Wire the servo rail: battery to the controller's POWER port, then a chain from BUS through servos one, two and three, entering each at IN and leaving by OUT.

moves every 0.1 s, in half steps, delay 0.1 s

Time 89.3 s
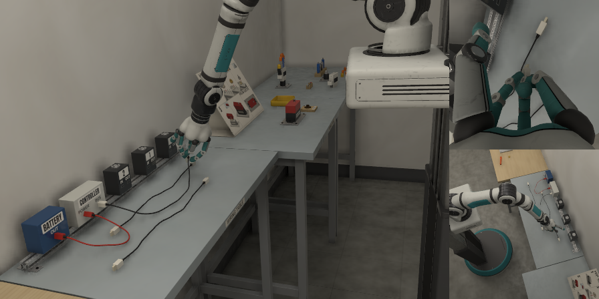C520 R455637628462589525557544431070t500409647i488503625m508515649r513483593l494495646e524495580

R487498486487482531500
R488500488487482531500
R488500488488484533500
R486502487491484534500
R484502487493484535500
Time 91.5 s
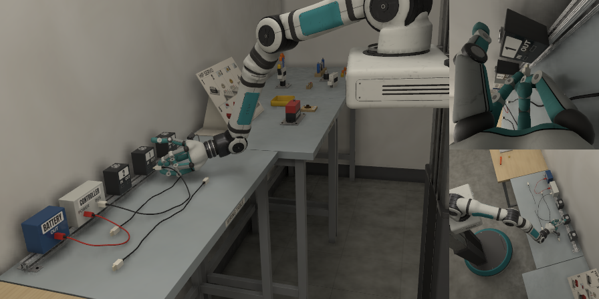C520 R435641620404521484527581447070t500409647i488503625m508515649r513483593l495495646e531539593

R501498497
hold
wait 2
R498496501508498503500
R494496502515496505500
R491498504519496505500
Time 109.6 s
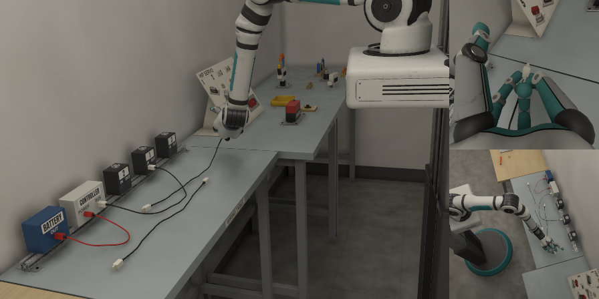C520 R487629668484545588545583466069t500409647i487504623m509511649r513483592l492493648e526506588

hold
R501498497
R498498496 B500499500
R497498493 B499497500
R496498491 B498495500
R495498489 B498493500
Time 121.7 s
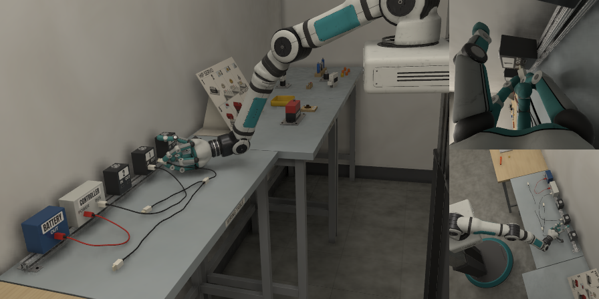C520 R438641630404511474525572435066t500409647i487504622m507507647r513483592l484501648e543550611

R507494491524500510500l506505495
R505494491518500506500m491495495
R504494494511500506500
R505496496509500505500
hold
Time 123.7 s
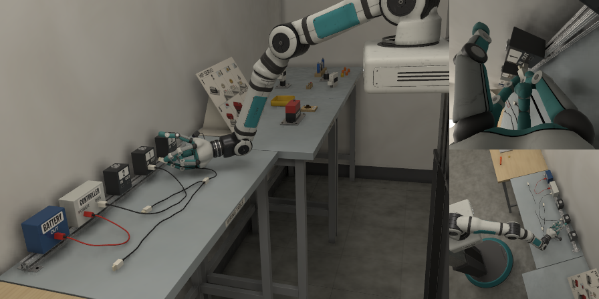C520 R439639628403508476519584450065t500409647i487504622m509503645r513483592l484502649e542547611

Rm506510501
Rm504511500l514499492
Rm501509499l510500494
Rm497503497l508500494
Rm493494497
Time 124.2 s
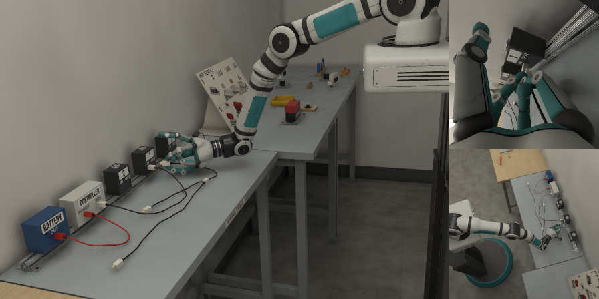C520 R439639628403508476519584450076t500409647i487504622m518519646r513483592l502495640e542547611

Rm492488497
Rm495491500l503501498
Rm498498502
Rm500502503
Rm500503502
Rm501506501l491502507
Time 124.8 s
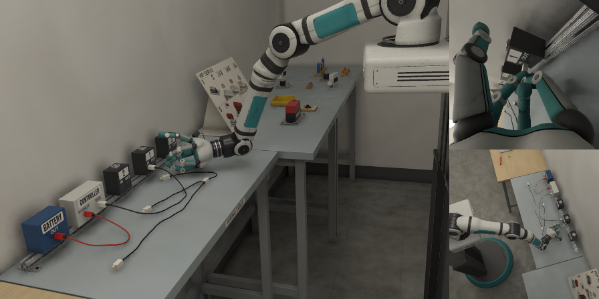C520 R439639628403508476519584450069t500409647i487504622m511511646r513483592l505494638e542547611

Rl485502506
Rl486502504
Rm501501500l487499502
Rl487497503
hold
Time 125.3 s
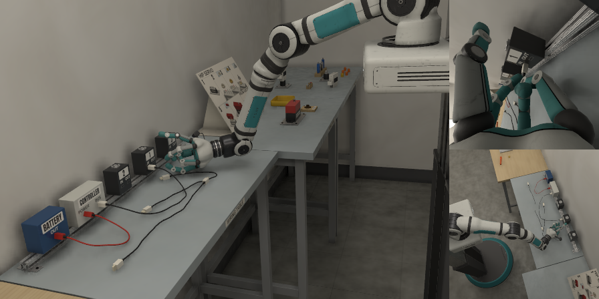C520 R439639628403508476519584450072t500409647i487504622m511516647r513483592l489496644e542547611

hold
hold
hold
hold
R502496499513494499500
R502496499524490501500
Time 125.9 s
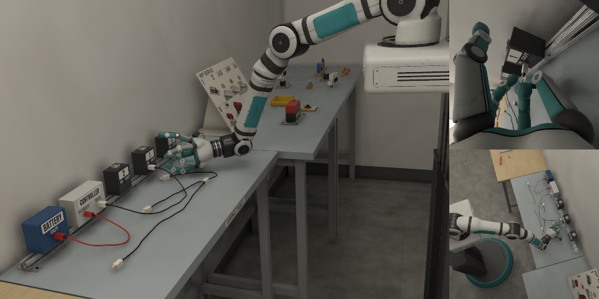C520 R439639628403509476520585451072t500409647i487504622m512516646r513483592l481494646e542547611

R502498499530486500500
R503502497532484499500
R504500498533484501500
R504500498535484500500
R504500498535484500500
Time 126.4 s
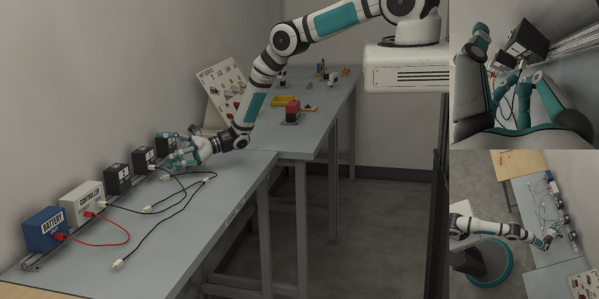C520 R440640627407516467524595481072t500409647i487504622m512516646r513483592l481494646e542545612

R502500499534484499500
R504502498534482499500
R504502498535482500500
R504502498533484501500
R502500499533484501500
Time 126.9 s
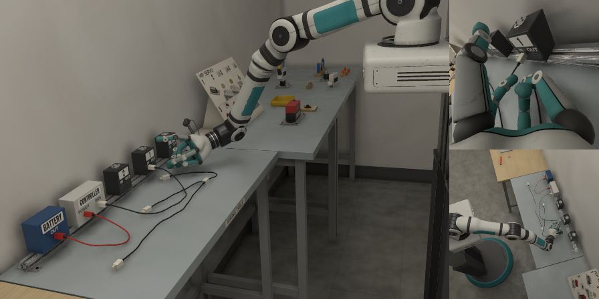C520 R440641627413528460524596516072t500409647i487504622m512516646r513483592l481494646e542542613

R503502497534484499500
R503504497534484499500
R503504497535484500500
R501502497535484500500
R501504497532484499500
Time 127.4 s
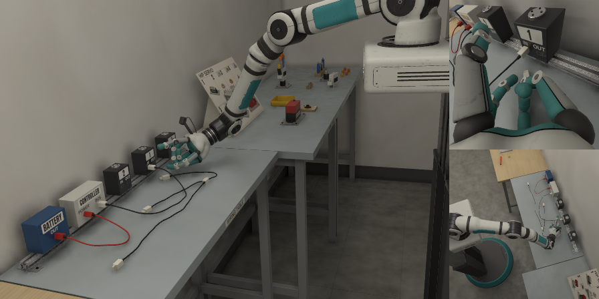C520 R441643627419541459518585549072t500409647i487504622m512516647r513483592l481494646e541537613

R502504495532484499500
R502506495528486499500
R501506497522490500500
R502504499513494501500
hold
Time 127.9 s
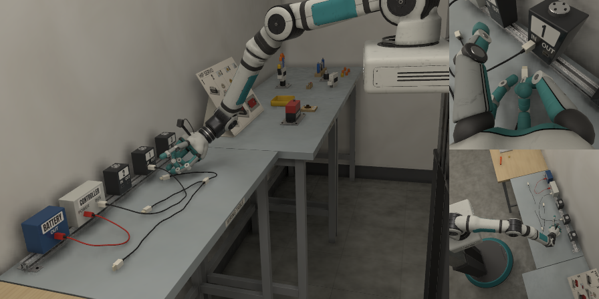C520 R441646626424552461510570571072t500409647i487504622m512516647r513483592l481494646e539534612

R502498499
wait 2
R497504497
R494510496
R491512495
R492512497
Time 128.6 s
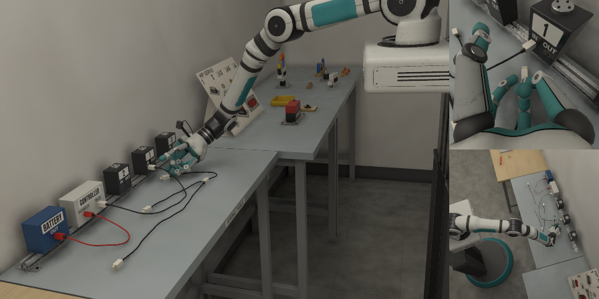C520 R440647626424552461510569572072t500409647i487504622m512516647r513483592l481494646e539535611

R495512498499500503500
R499512498
R501508497
hold
hold
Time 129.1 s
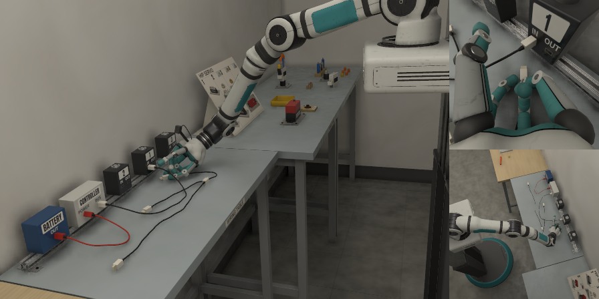C520 R438650625424551460509570571072t500409647i487504622m512516647r513483592l481494646e539541610

hold
Rm495494500l507503500
hold
hold
hold
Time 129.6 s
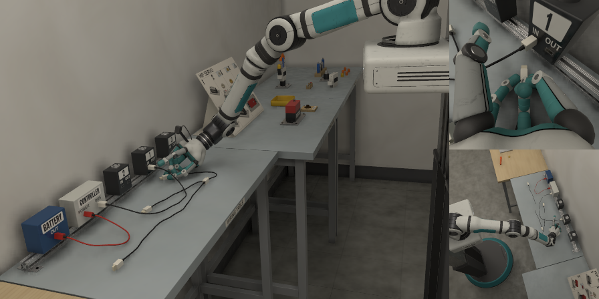C520 R438651625424551460509570571069t500409647i487504622m508512647r513483592l486496647e539541610

Rm498496499l505501499
Rm497494498l507502499
Rm495493497l509503498
Rm494493496l510504497
Rm492493494l510505494
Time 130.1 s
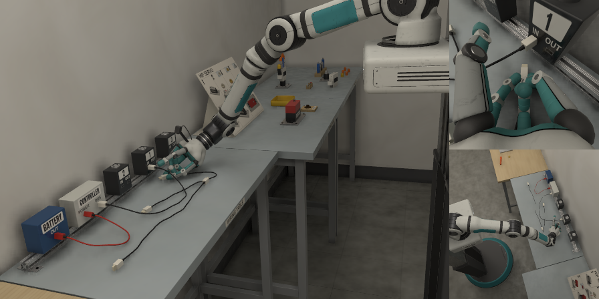C520 R438651625424551460509570571068t500409647i487504622m509510648r513483592l488495649e539541610

Rm490493492l508506493
hold
hold
hold
Rm499500501l509504497
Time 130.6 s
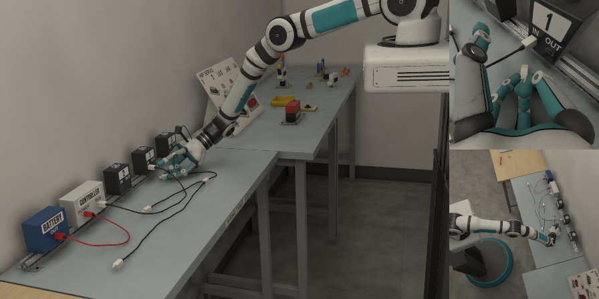C520 R438651625424551460509570571067t500409647i487504622m508510646r513483592l487495648e539541610

Rm499501501l516507492
Rm497500501
Rm494497498
Rm490492494l511505493
Rm488490493
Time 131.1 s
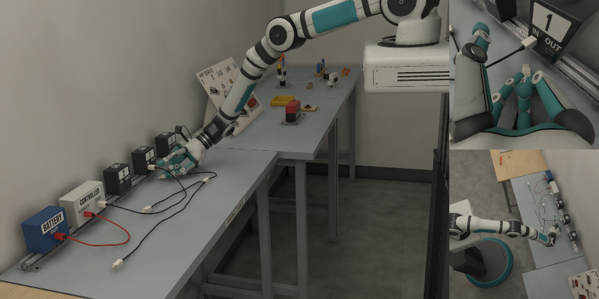C520 R438650625423551460509570571072t500409647i487504622m512515650r513483592l494496646e539541610

Rm489490493l511506493
hold
hold
R506482500502500495500
R511466500503500488500
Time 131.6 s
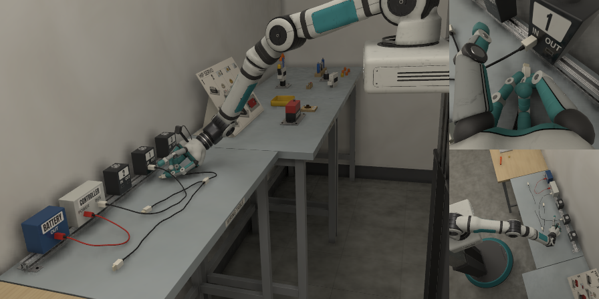C520 R438650625424551460510569571071t500409647i487504622m511514650r513483592l495495646e539541610

R514460496506500478500
R518468490508502468500
R523468488513502464500
R531470485516502465500
R535472481516504467500
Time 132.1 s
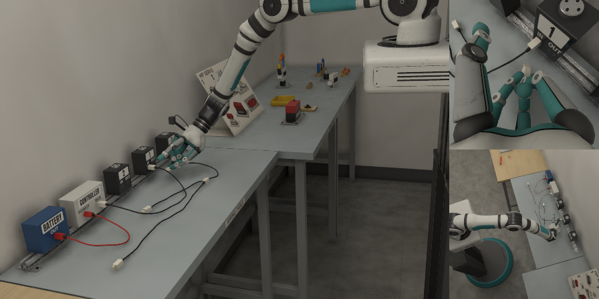C520 R443642624438572467527558577071t500409647i487504622m510515650r513483592l495494646e536520609

R539474479520504470500
R541474478525504472500
R541474478528506473500
R539476479526512478500
R535480481524520485500
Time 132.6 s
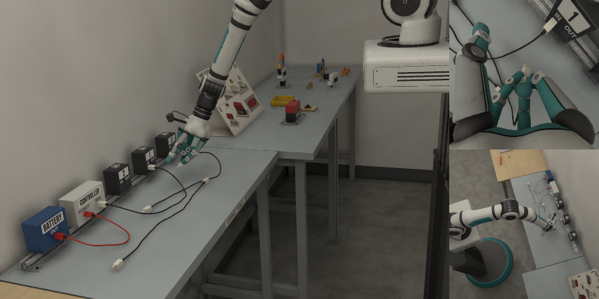C520 R454636619458590487543532584071t500409647i487504622m510515650r513483592l495494646e534499600

R528486484520528491500
R521488487516532497500
R513492490514534503500
R506496493513534505500
R501502497512532508500
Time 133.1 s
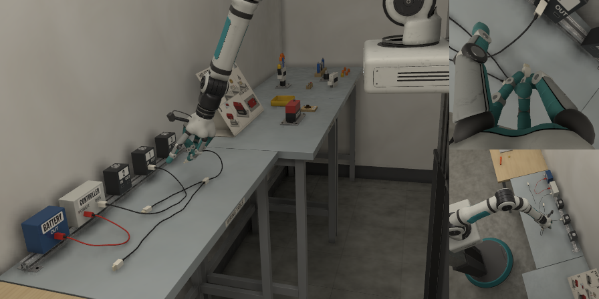C520 R459633616461591514566518573071t500409647i487504622m510515650r513483592l495494646e532488590

R494502500514532512500
R486506504515530515500
R477508508517526519500
R466510512519518525500
R458514513522508527500
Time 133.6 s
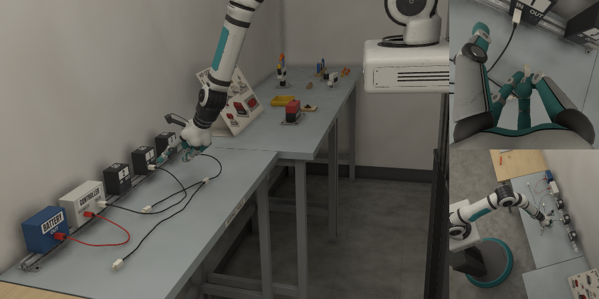C520 R454634618455582536581520555071t500409647i487504622m510515650r513483592l495494646e528492582

R452518516521502530500
R451520518518498532500
R456520519515496531500
R461518516512496529500
R472514512508496523500
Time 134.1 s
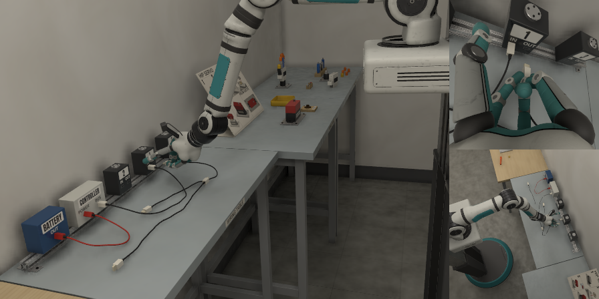C520 R440639622436560548574532558071t500409647i487504622m510515650r513483592l495494646e524508581

R484510509504498516500
R494504507501498508500
hold
hold
hold
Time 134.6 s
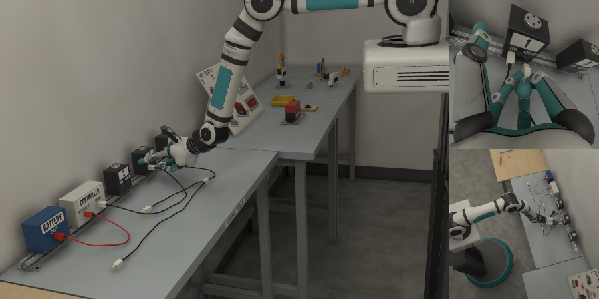C520 R437641624430552548570538560071t500409647i487504622m510515650r513483592l495494646e523516582

hold
hold
hold
R503498503
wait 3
R496496502506496500500
R491494504510492498500
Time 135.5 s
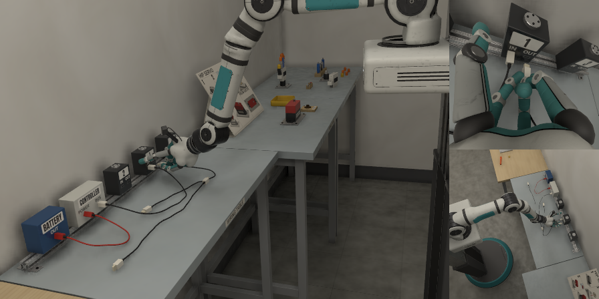C520 R437641624430552548570538561071t500409647i487504622m510515650r513483592l495494646e523516582

R489494505509492496500
R490492507509492496500
hold
hold
hold
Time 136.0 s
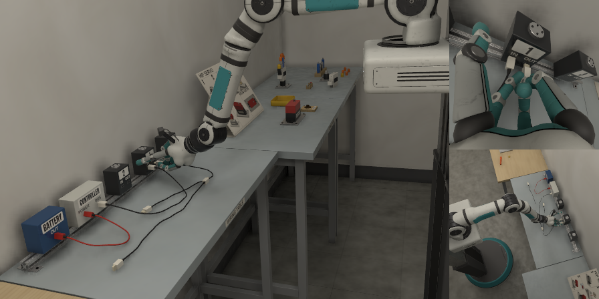C520 R434640625428550548567531568071t500409647i487504622m510515650r513483592l495494646e523517583

R498498501
R496498502
R499500503502498499500
R499500503
R498502505500500500500
R498502505
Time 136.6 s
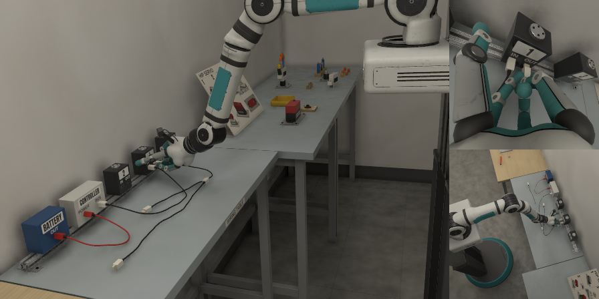C520 R433640625428550548566530569071t500409647i487504622m510515650r513483592l495494646e523518583

R497500503
R495498504
R493496505
R493496505
hold
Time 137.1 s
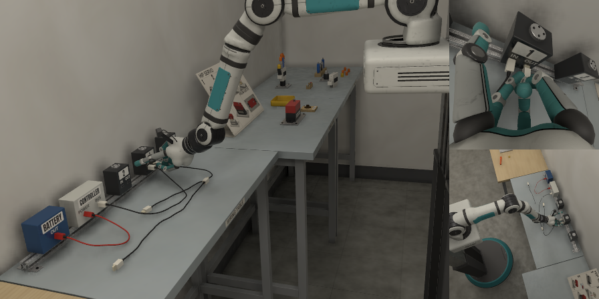C520 R432641626428551548566530568071t500409647i487504622m508516650r513483592l496495645e523519583

hold
hold
R497498503510500498500
R496498502517498495500
R496498502521498493500
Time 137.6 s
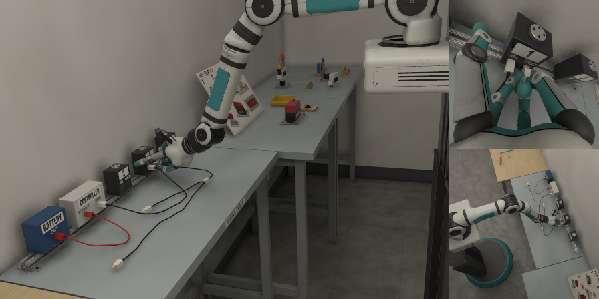C520 R432641626428550549567528569071t500409647i487504622m508516650r513483592l496494645e523520582

R496498502523498492500
R496500502523498492500
R497500503523500492500
R499498503523500492500
R498498501520498491500
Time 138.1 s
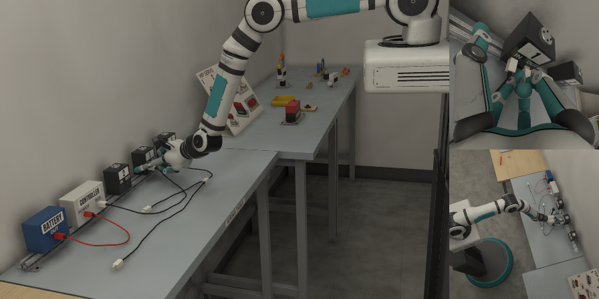C520 R432641626431544557567508574071t500409647i487504622m506517649r513483592l498493644e522524579

hold
R500498504504500500500l506509495
Rl505509495
Rm496487494
Ri506498510l504510496
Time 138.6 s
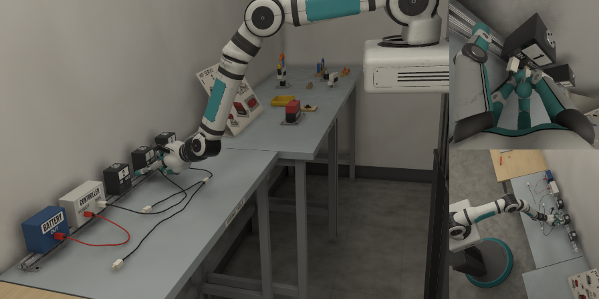C520 R432641626432542560566499575071t500409647i487504622m505518649r513483592l500493644e522526577

hold
Ri506498510
Ri505498506
Rm497487494l504510496
Ri509497509
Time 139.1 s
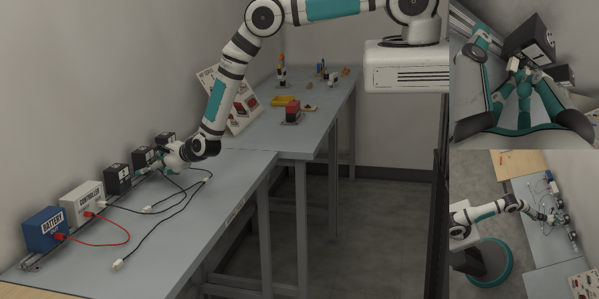C520 R432641626432541560566499575071t500409647i490503630m505518649r513483593l499492644e522526577

Ri513496512l503510497
hold
R499496503i505498505
Ri504498503
hold
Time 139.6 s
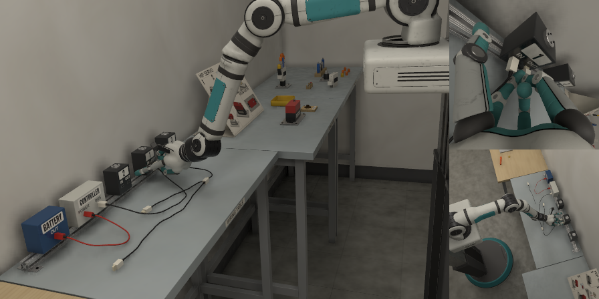C520 R432641626432541561566499575072t500409647i491503632m506518649r513483593l500493644e522526577

Ri504499503
hold
hold
R497496503
R493496505
R492496506
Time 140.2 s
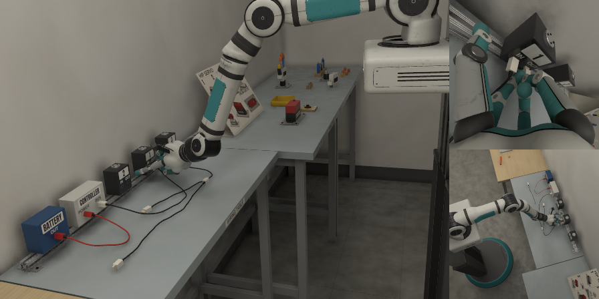C520 R432641626432541561566499575072t500409647i491503631m506518649r513483593l500493644e522526577

R490496507i504498505
R488496507i506497507
R488496507i510494510
R486496508i516492513m498485494
R484496509i520490515
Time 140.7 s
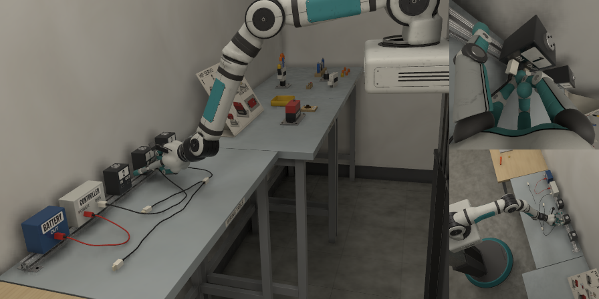C520 R430641626432542561566499575072t500409647i490504630m505519649r513483593l500493644e522527577

Ri520489515
hold
Ri506497506
Ri511496510
Ri515494513
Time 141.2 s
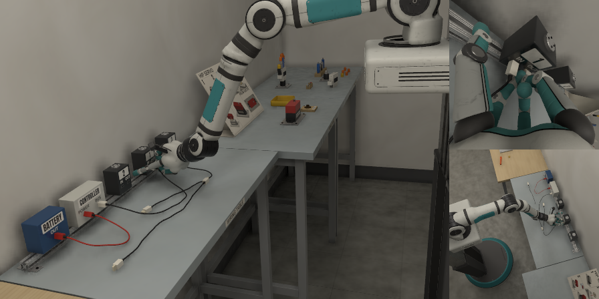C520 R430641626432542561566499575072t500409647i490504630m505519649r513483593l500493644e522527577

R491494508i518492515
R489492509i520491516
R489492509
R487492510
hold
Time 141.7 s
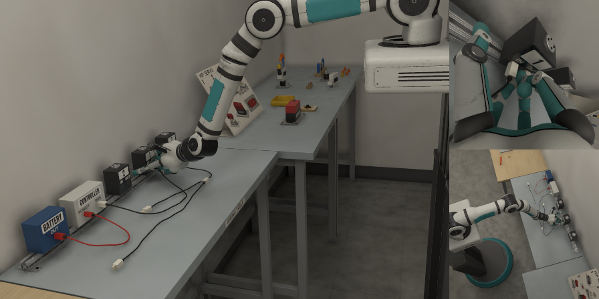C520 R429641626432542560566499575072t500409647i490503630m506519649r513483593l500493644e522527578

hold
Ri509497508
Ri514495512
Ri517493514
R494492507i520492515
R500492504i520491515
